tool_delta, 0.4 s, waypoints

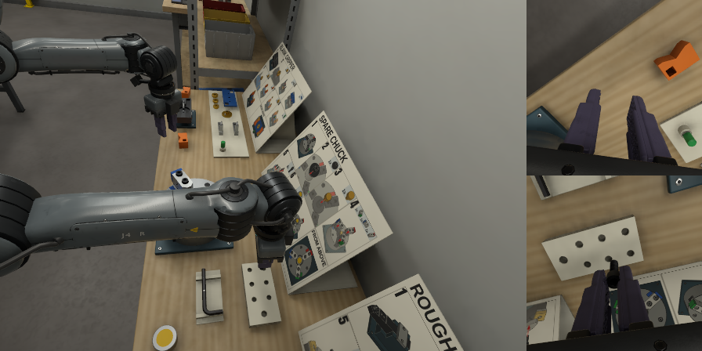R 85 543 287, 7 100 1, -9 0 100, 13. L -220 531 688, 0 100 0, 57 0 82, 30. Base. Camera 663, 11 70 70, 99 -15 0

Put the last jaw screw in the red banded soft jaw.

R555624442502501537487 L500500500 B500500500
